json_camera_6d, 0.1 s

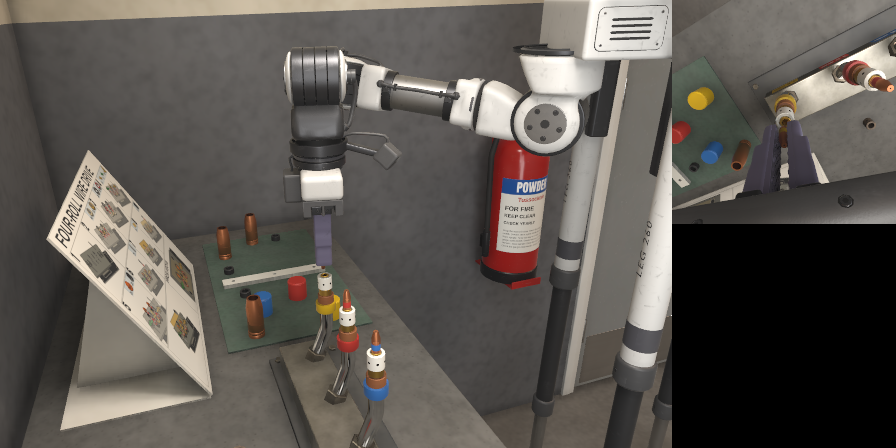R -17 38 701, 3 92 39, 8 38 -92, 8. Base. Camera 494, -3 -92 -38
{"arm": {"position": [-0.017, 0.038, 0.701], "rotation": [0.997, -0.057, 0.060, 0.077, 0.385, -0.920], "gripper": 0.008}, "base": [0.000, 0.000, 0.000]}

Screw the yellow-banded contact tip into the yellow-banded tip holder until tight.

{"arm": {"position": [-0.015, 0.041, 0.702], "rotation": [0.994, -0.073, 0.083, 0.104, 0.379, -0.919], "gripper": 0.005}, "base": [0.000, 0.000, 0.000]}
